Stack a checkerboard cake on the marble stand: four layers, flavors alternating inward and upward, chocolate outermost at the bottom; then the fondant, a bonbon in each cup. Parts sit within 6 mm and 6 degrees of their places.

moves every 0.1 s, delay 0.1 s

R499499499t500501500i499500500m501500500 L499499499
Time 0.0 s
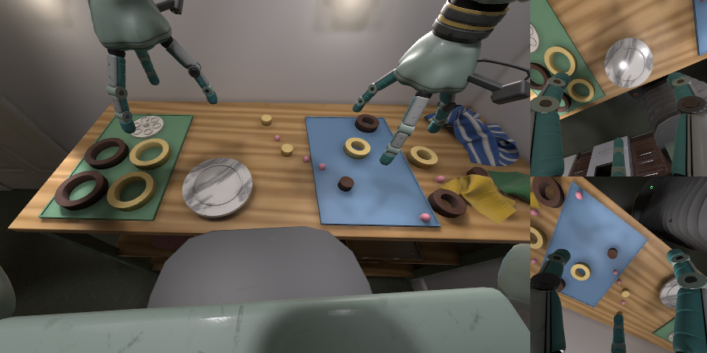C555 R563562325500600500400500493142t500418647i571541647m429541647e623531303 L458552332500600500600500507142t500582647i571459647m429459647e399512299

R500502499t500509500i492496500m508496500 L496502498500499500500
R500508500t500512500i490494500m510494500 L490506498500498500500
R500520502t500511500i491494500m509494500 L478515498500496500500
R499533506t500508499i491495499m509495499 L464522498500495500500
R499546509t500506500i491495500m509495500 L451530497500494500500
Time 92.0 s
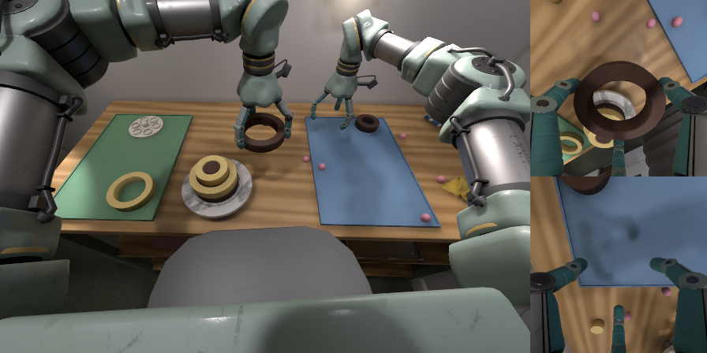C555 R559607393500600500449500414099t500442646i550529646m450529647e587547328 L501585349500600500598500481119t500569648i557467647m442466647e436527321

hold
hold
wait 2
R498498498 L498498499
R497498497
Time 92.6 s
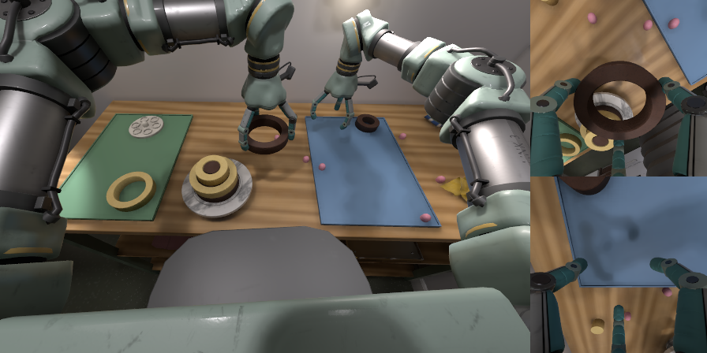C555 R559607393500600500449500414099t500442646i550529646m450529647e588547328 L502586349500600500598500481119t500569648i557467647m442466647e437528322

L497498499
hold
hold
hold
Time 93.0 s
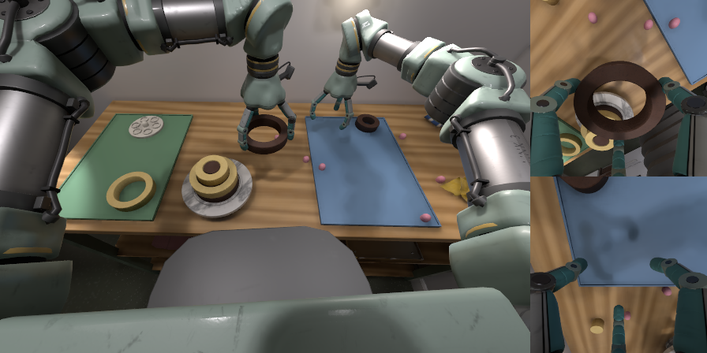C555 R559607393500600500449500414099t500442646i550529646m450529647e588547328 L501586349500600500598500481119t500569648i557467647m442466647e436528322

hold
B499498506
B497495519
B494491537
B492487552
B491484564
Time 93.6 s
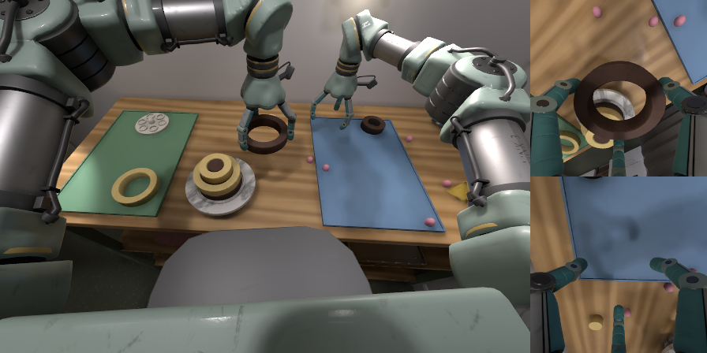C555 R559607393500600500449500414099t500442646i550529646m450529647e588547327 L502586349500600500598500481119t500569648i557467647m442466647e436528321

Lt499494501m515504501 B490482571
Lt499494501 B489481576
R499499499 Lt499494501 B489481575
Lt499494501 B490482570
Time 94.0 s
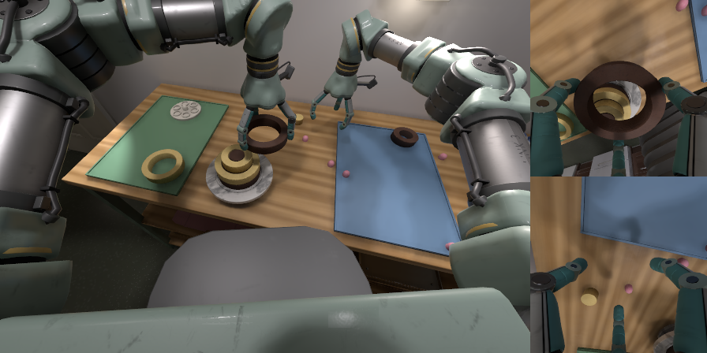C555 R559607393500600500449500414099t500442646i550529646m450529647e588547328 L501585349500600500598500481119t500569648i557467647m442467647e436528322

Lt499494501 B491485561
Lt499494501 B492488549
Lt499494501 B495492533
Lt499494501 B498496516
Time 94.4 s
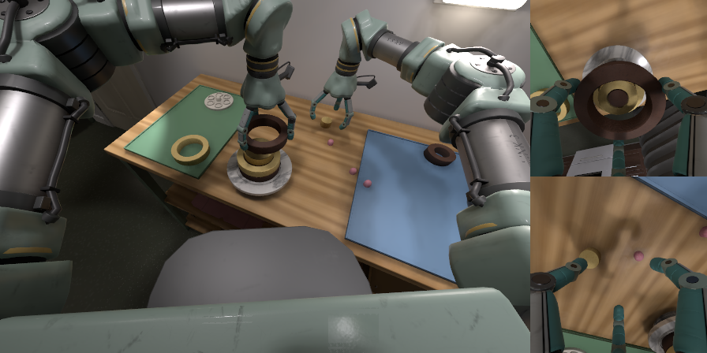C555 R558607393500600500449500414099t500442646i550529646m450529647e587547328 L501585349500600500598500481119t500569648i557467647m442467647e436528322

Lt499494501
Lt499494501
Lt499494501
Lt499494501
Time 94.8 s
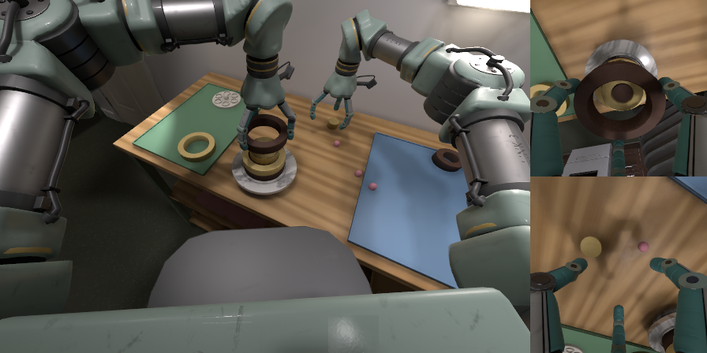C555 R559607393500600500449500414099t500442646i550529646m450529647e587547328 L501586349500600500598500481119t500569648i557467647m442467647e436528321

Lt499494501
Lt499494501
Lt499494501m515505501
Lt499494501
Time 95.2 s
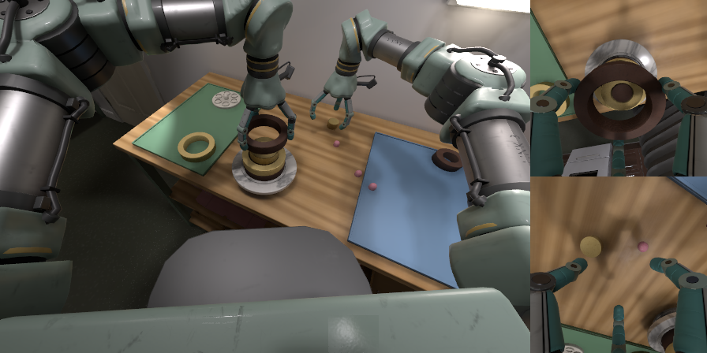C555 R559607393500600500449500414099t500442646i550529646m450529647e588547328 L501585349500600500598500481119t500569648i557467647m442467647e436528322

L499499499t499494501
Lt499494501
Lt499494501
Lt499494501
R501499500501500500500t500509500i493496500m506496500 L499498497t499494501
R504501503504500500500t500514500i489494500m510494500 L500498494t499494501
R509505509506500499500t500512500i489494500m510494500 L501501493t499494501
R516510517509501499500t500509500i490495500m510494500 L501510494t499494501
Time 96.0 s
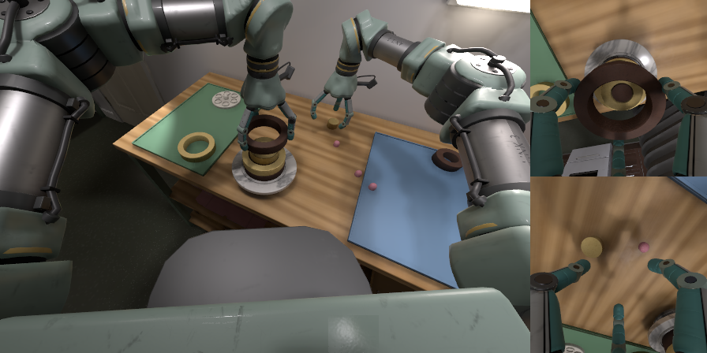C555 R559607394500600501449501414087t500450646i545526647m454526647e588547328 L502586348500600500598500481119t500569647i557467647m442467647e436528322

R521514523510501499500i492496499m508495499 L501516496t499494501
R522515525511501499500t500501500i498499500m502499500 L499516498t499494501
R518512521510500499500t500505499i494496499m506497499 L499510499t499494501
R513508515509500499500t500514497i484491496m516491496 Lt499494501
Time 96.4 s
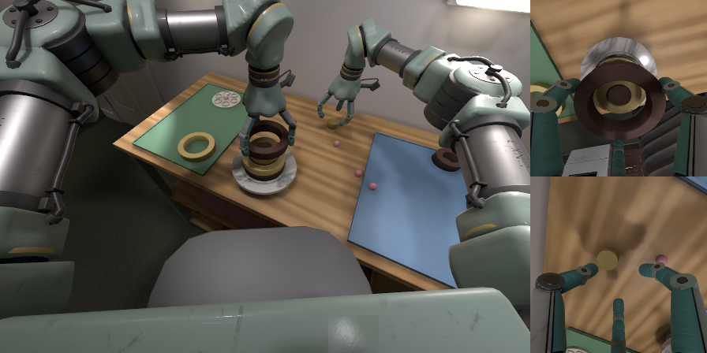C555 R566612402501599513448511415067t500458646i536521646m464521646e590552327 L502590347500600500598500481119t500569647i557467647m442467647e436531322

R508503508508500500500t500503500i497498500m504498500 Lt499494501
R504501503t500496501i505503501m496502501 Lt499494501
R501499500503500500500 Lt499494501
R499498499 Lt499494501
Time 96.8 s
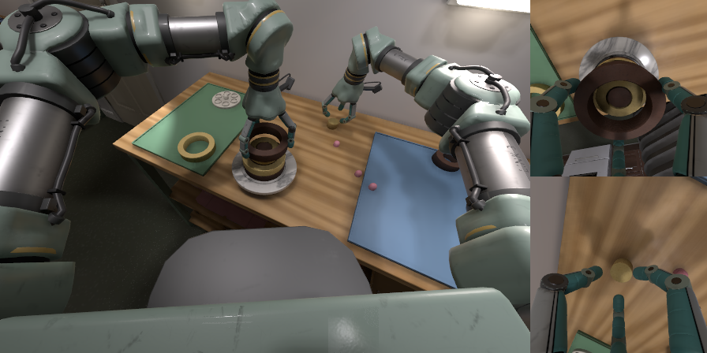C555 R569614406501598520448518416054t500463646i530517646m470517646e592553327 L502591347500600500598500481119t500569647i557467647m442467647e436531322

Lt499494501
Lt499494501
Lt499494501
Lt499494501
Lt499494501
Lt499494501
Lt499494501
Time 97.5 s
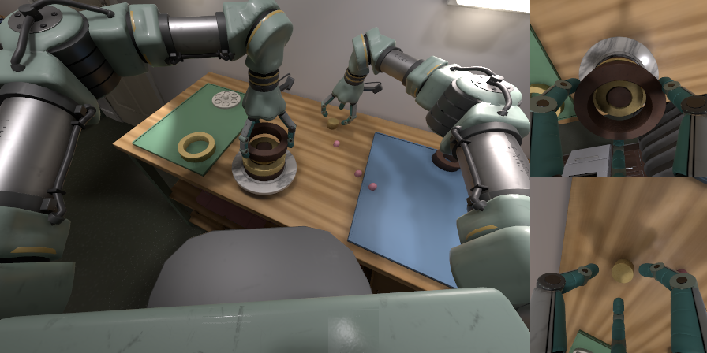C555 R569614406501598521448519416065t500459646i535521646m465520646e592553326 L502591347500600500598500481119t500569647i557467647m442467647e436531322

Lt499494501
R499500498 Lt498494501
R499503498 Lt498494501
R498505498 L499500498t498494501
R498506499 L498502497t498494501
R498506499 L498504497t498494501
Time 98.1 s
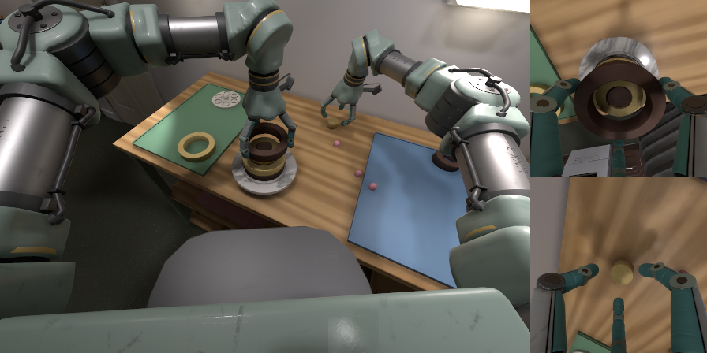C555 R569615406501598521448518416065t500459646i535521646m465520646e592554326 L502591347500600500598500481119t500569647i557467647m442467647e436531322

R498507498 L498505498t498494501
R498506498 L499506499t498494501
R498506498 L500506499t498494501
R499505498 L500506498t498494501
